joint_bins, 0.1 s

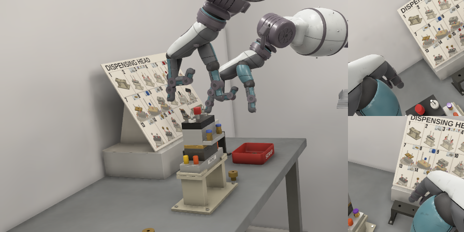R joints 131 32 -84 99 72 -61 71, 820 83 190, -7 40 -92, 99 16 0, 75, tips 21 -5 153, 22 125 154, 9 54 93. L joints 5 133 36 107 92 -53 61, 787 296 265, 1 -2 -100, -99 -16 -1, 72, tips 21 5 153, 21 -119 155, 9 -54 93. Torso joints 279. Camera 199 1113 404, 61 -77 -18, -79 -60 -11

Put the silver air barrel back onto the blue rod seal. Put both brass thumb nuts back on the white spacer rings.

123 127 124 130 121 132 133 129 128 130 128 128 125 128 128 128 128 127 116 127 126 132 132 112 125 128 125 128 128 131 129 128 128 128 130
